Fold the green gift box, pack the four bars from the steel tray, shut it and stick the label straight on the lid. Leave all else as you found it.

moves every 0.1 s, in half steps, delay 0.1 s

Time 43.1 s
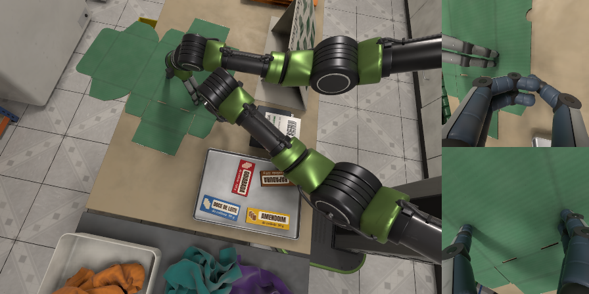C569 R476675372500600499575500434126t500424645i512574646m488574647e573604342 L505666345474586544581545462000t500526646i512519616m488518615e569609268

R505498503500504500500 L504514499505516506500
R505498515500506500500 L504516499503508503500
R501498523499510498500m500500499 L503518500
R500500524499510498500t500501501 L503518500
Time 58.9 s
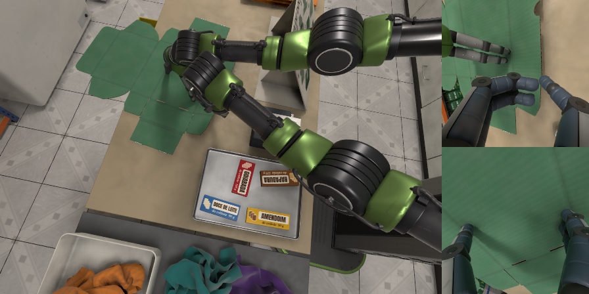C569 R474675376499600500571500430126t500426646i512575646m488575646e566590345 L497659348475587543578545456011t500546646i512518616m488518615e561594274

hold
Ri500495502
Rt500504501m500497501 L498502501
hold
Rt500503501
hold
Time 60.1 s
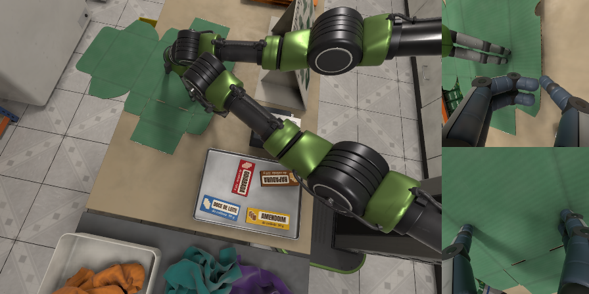C569 R474675376500600499571500430126t500425645i512574647m488574646e565590345 L497660348474586544578546457011t500546646i512518616m488518615e562596273

L519522494509492508500
L509524495509492508500
L502524496509490511500
L497526497509490511500
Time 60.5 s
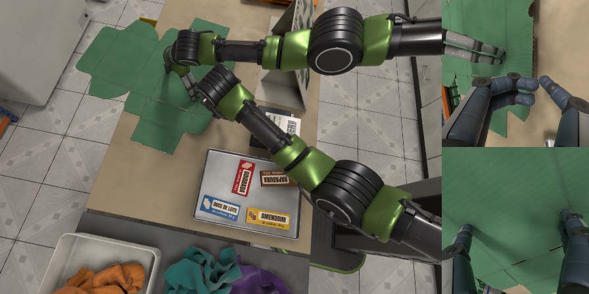C569 R474675376500600499571500430126t500425645i512574647m488574647e565590345 L501664347468582547578551464011t500546646i512518616m488518615e568609269

L493524501508492509500
L487516503
L480508507
L475504508
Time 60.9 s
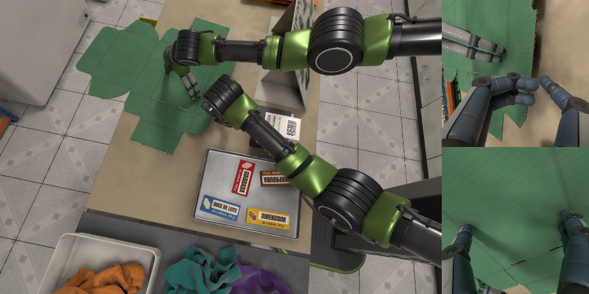C569 R474675376500600499571500430126t500425645i512574647m488574647e565590345 L500667348461578549577557470011t500546646i512518616m488518615e571613267

Rm500497501 L475500508
L477496507504500502500
L481494506505498503500
Ri500495502 L481490506505498506500
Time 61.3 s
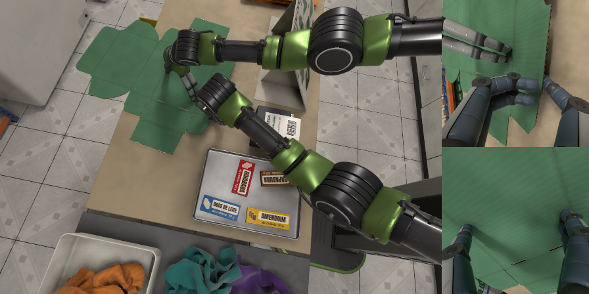C569 R474675376500600499571500430126t500425645i512574647m488574647e565590345 L496668349461578549576557471011t500546646i512518616m488518615e567608269

L483484504505498506500t500498500
L483478504507498505500t500497499
L484474503508498503500t500495499
L483470504508498503500t500495499
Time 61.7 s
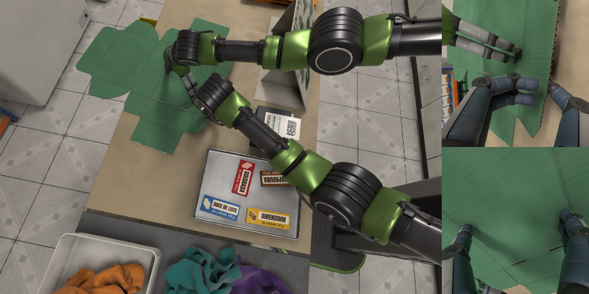C569 R474675376500600499571500430126t500425645i512574647m488574647e565590345 L492665350458575551575561474011t500546645i512518616m488518615e567608268

L480470504510498505500t500495500
L476470505510498505500t500495501
L474474507510498505500
Rm500496501 L472476508508496503500t500493501
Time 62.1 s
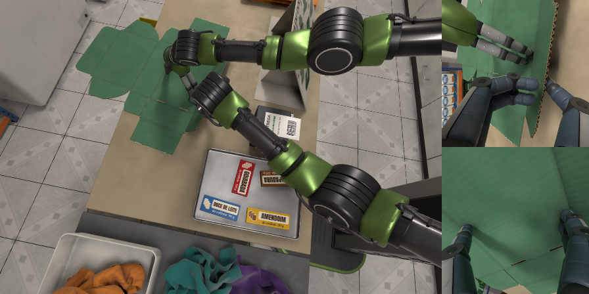C569 R474675376500600499571500430126t500425645i512574647m488574647e565590345 L489660351455570555573564478011t500547645i512518616m488518615e566608267

L471480506508496503500t500491501
L471484506508496503500t500489501
L477490504508498503500t500488500
L484494503t500487498
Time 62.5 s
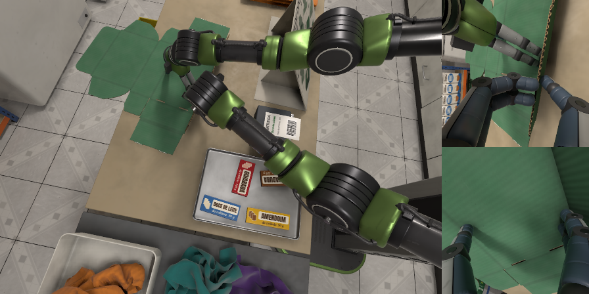C569 R474675376500600499571500430126t500425645i512574647m488574646e565590345 L484657352452567557572567483011t500546646i512518616m488518615e564606267

Lt500489497
Lt500492496
Rt500505502 L497498500t500496497
Lt500500499
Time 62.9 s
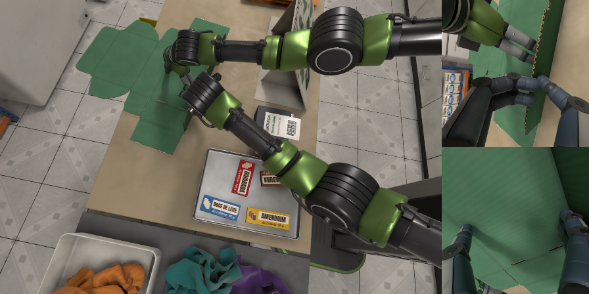C569 R474675376500600499571500430126t500425645i512574647m488574646e565590345 L483656352452565559572568484006t500541644i512518616m488518615e563605267

Lt500504502
Lt500505504
Lt500502504
Rm500497501 Lt500502504
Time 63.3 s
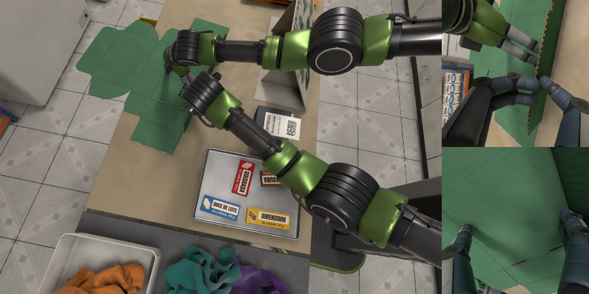C569 R474675376500600499571500430126t500425645i512574647m488574646e565590345 L483655352452565559572568485012t500547645i512518616m488518615e563605267

Lt500498502
Lt500494500
Rm500498502
hold
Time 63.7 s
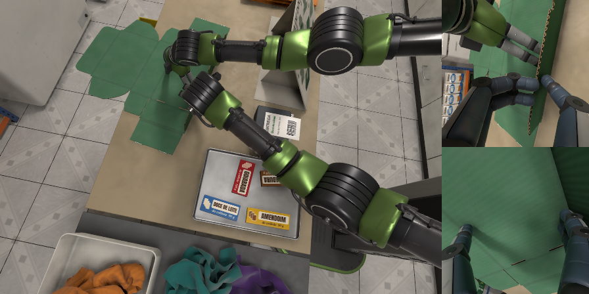C569 R474675376500600499571500430126t500425645i512574647m488573646e565590345 L483655352452565559572568484014t500549648i512518616m488518615e563605267

Ri500496501
hold
hold
hold
Ri500496502m500497501
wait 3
Rm500497501
hold
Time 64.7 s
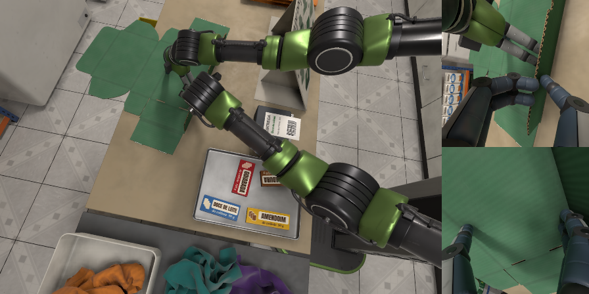C569 R474675376500600499571500430126t500425645i512574647m488574647e565590345 L483656352452565559572568484013t500548647i512518616m488518615e563605267

hold
hold
hold
hold
Rm500496501
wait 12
Rm500497502
hold
hold
hold
hold
L506506498497498497500t500492498i500455529m500455530
L511510498496496495500t500491497i500443531m500443531
Rm500496501 L516514497493496492500t500491497
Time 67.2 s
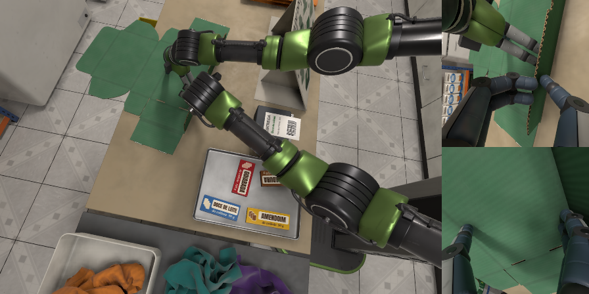C569 R474675376500600499571500430126t500425645i512574647m488574647e565590345 L483656352452565558572567484018t500546647i512511625m488511625e563605267

Ri500496502 L517514496493496492500t500493498i500472505m500472505
L517514496492496491500m500489501
L517514496492496491500
L517514496492496491500t500497500
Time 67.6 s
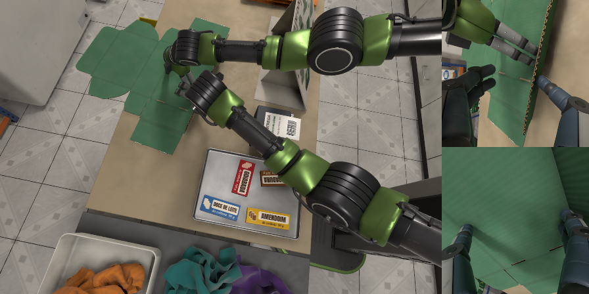C569 R474675376500600499571500430126t500425645i512574647m488574646e565590345 L486658351453570554576563484062t500540644i512461646m488461646e564605268

L517516496492496491500
L519516497492500491500t500499501
L521514497492506491500
L523512499491510489500t500501501
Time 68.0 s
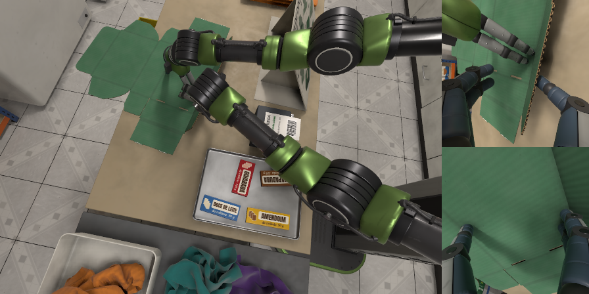C569 R474675376500600499571500430126t500425645i512574647m488574646e565590345 L489661351456575550580558483062t500538644i512460646m488460647e564604269

L524512498491510489500t500501501
L523512499491510489500t500502501
L523514499491510489500t500502500
L516510500
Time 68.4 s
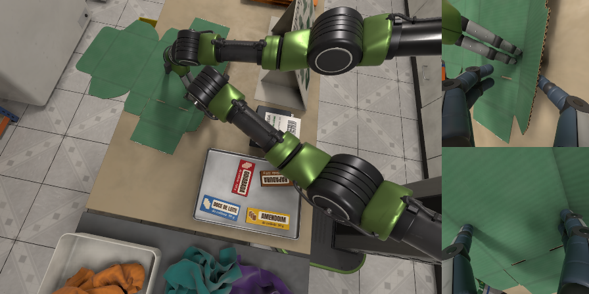C569 R474675376500600499571500430126t500425645i512574647m488574646e565590345 L494663350464580548582552475063t500540646i512460646m488460647e563602271

L508504501
hold
hold
hold
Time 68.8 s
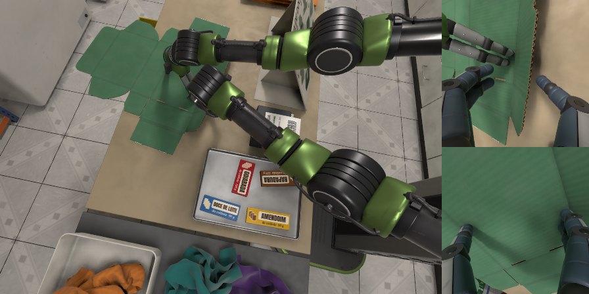C569 R474675376500600499571500430126t500425645i512574647m488574646e565590345 L496664351468582547582549471065t500541645i512460646m488460647e563599272

Rm500496502 L503504497504500507500t500495500i500505500m500505500
L507506496506500516500
L507506496506500516500t500495500i500505500m500505500
Lt500495500i500505500m500505500
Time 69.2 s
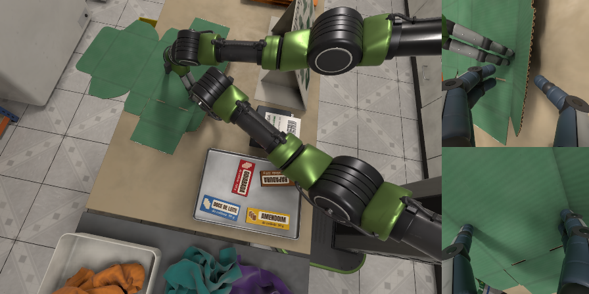C569 R474675376500600499571500430126t500425646i512574647m488574647e565590345 L496665350464579549579554472057t500537645i512463646m488464647e565604270

Ri500496501 L499500498t500495500i500505500m500505500
Lt500495500i500505500m500505500
Lt500495500i500505500m500505500
Lt500495500i500505500m500505500
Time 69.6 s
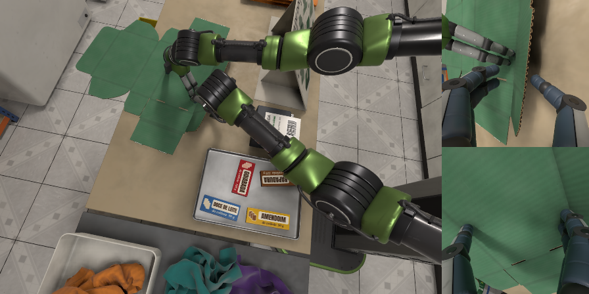C569 R474675376500600499571500430126t500425645i512574646m488574647e565590345 L497665350461578550578556473046t500532645i512469646m488469647e568608269

Lt500495500i500504500m500506500
Lt500495500i500504500m500506500
Lt500495500i500504500m500506500
Lt500495500i500504500m500506500
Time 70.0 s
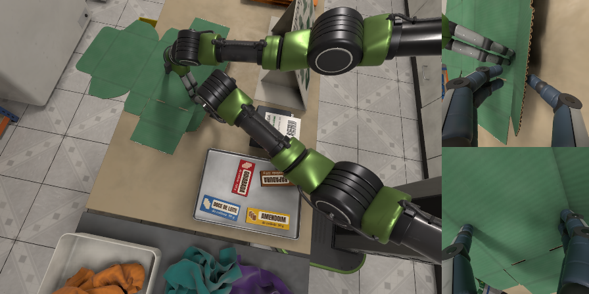C569 R474675376499600499571500430126t500425645i512574646m488574647e566590345 L497665350461578550578556473034t500525645i512474646m488476647e568608269

Rm500495501 Lt500495500i500504500m500506500
Lt500495500i500504500m500506500
Lt500495500i500504500m500506500
Ri500495502m500495502 Lt500501500i500504500m500506500
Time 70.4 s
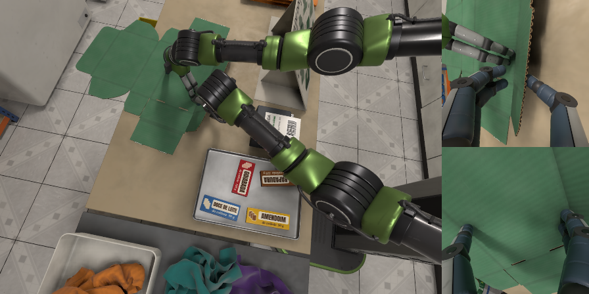C569 R474675376499600499571500430126t500425645i512574646m488574646e566590345 L497665350461578550578556473023t500520646i512478646m488483647e567608269

Lt500501500i500504501m500506500
Lt500502500i500504501m500506500
Li500505500m500506500
Li500506500m500506500
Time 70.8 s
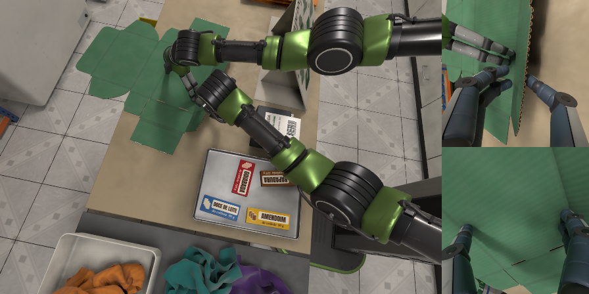C569 R474675376500600499571500430126t500425645i512574646m488574646e565590345 L496665350461578550578556473018t500521646i512483647m488489647e567608269

Ri500495503 Li500506500m500506500
Li500506500
Li500506500
Rm500495502 Li500506500
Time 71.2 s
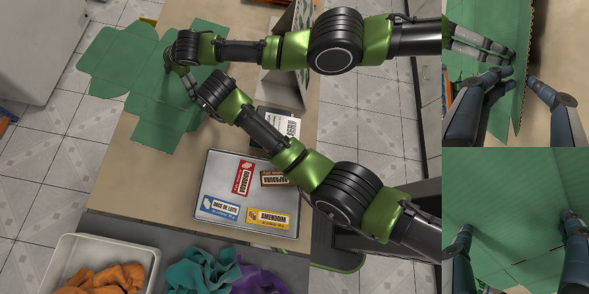C569 R474675376500600499571500430126t500425645i512574647m488574646e565590345 L496665350461578550578556473012t500521646i512490647m488496647e567608269

Lt500498499i500502499m500501499
Lt500493498i500504498m500505498
Rm500496502 Lt500495500i500503500m500499500
Ri500495501 Lt500497499i500503499m500503499
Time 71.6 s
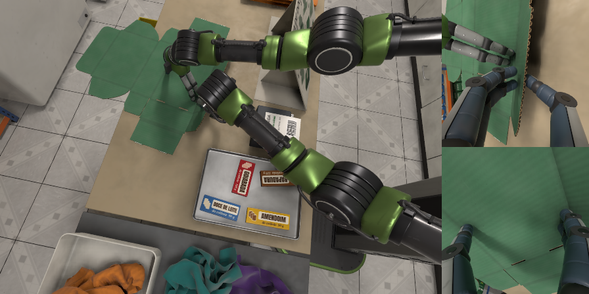C569 R474675376500600499571499430126t500425645i512574647m488574646e565590345 L497665350461578550578556473005t500518645i512495646m488498646e568608269

Lt500493497i500507497m500506497
Lt500487494i500511494m500512494
Lt500487494
Ri500495502 Lt500487494m500512494
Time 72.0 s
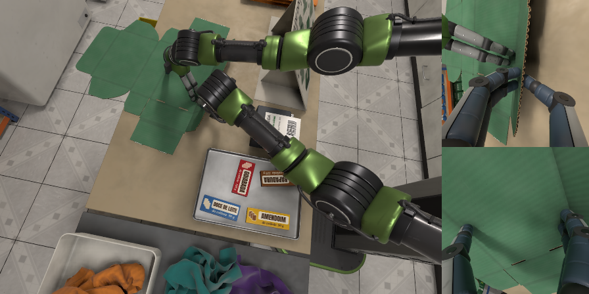C569 R474675376500600499571500430126t500425645i512574646m488574647e565590345 L496665350461578550578556473000t500515644i512500644m488499645e567608269

Rm500495502 Lt500487495i500507497
Lt500488495
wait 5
R513526494
R513516494
R513506494i500494503
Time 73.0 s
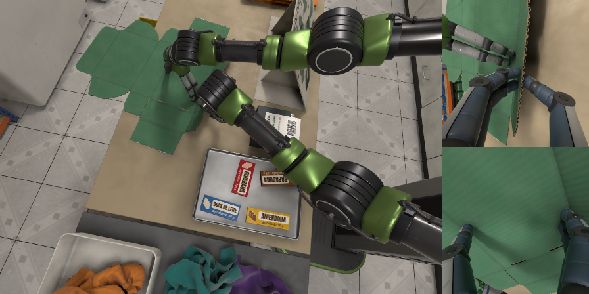C569 R474675376499600499571500430126t500425645i512574646m488574647e565590345 L496665350461578550578556473000t500515644i512500644m488499645e567608269

R515492493
R515480493t500505503
R512470495i500497501
R509466498t500501501i500502499m500502499
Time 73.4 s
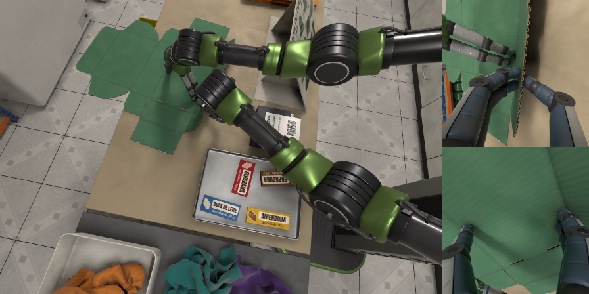C569 R475674376500600499571499430126t500427647i512570649m488570648e570599344 L496665350462578550578556473000t500515644i512500644m488500645e568609269

R506474500t500497498i500504498m500504498
R504486499t500496498i500504498
Rt500497498i500503499
Rt500498499
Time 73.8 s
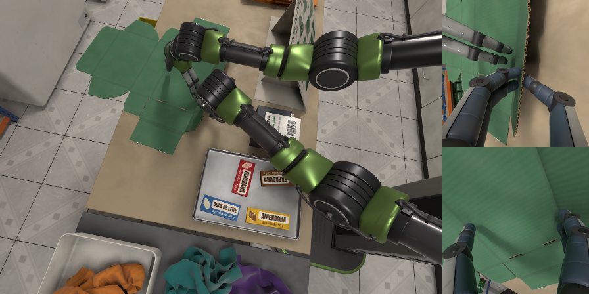C569 R476669376500600499571499430126t500427647i512572647m488573647e572603343 L496665350461578550578556473000t500515644i512500644m488500645e568609269

hold
R505498496t500504500i500496500m500496500 L503498495
R504498489501500502500t500512500i500488500m500488500 L506498476
R503496479m500488500 L507500457500498500500
R502494472503500503500t500510499i500490499m500489500 L510500441500496500500i500508496m500512494
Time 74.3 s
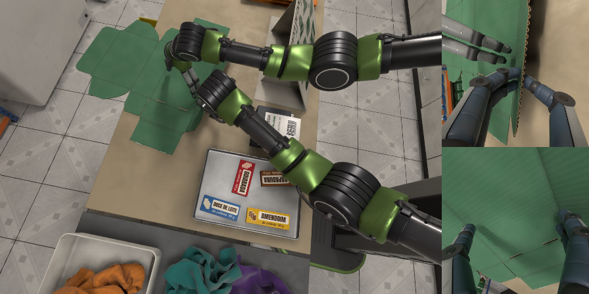C569 R476669376500600499571499430121t500430646i512568647m488568647e572603343 L496665349461578550578556473000t500515644i512500644m488500645e568610268

R502494472t500510499i500490499m500489499 L507498438500496500500
R502498472503500503500t500511500i500489500m500489500 L507498438500496500500
R502498475503498503500t500512500i500488500m500488500 L506498439500496500500
R502498475503498503500t500512500i500488500m500487500 L509500440502494499500
